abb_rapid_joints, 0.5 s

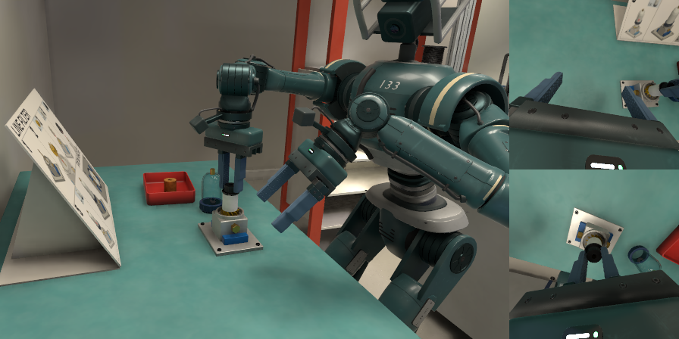R joints 97 -2 -90 64 -84 93 33, 496 67 122, 0 -1 -100, 55 -84 0, 26. L joints 47 62 -34 126 -123 79 37, 496 258 150, 67 -15 -73, -22 -98 0, 110. Torso joints 352. Base. Camera 778 801 405, -39 -87 -30, -92 39 6
T_ROB_R: MoveAbsJ [96.7,-2.1,-90.1,63.7,-83.8,93.1,32.9], vmax, fine, tool0;
T_ROB_R: g_MoveTo 25.8;
T_ROB_L: MoveAbsJ [46.7,61.9,-34.0,125.7,-123.3,79.3,36.7], vmax, fine, tool0;
T_ROB_L: g_MoveTo 109.8;
Set_torso [352.2];
Set_base [0.0,0.0,0.0];

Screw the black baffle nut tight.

T_ROB_R: MoveAbsJ [97.8,-2.4,-91.9,63.4,-82.0,92.2,96.7], vmax, fine, tool0;
T_ROB_R: g_MoveTo 0.3;
Set_base [-0.1,-0.1,0.0];
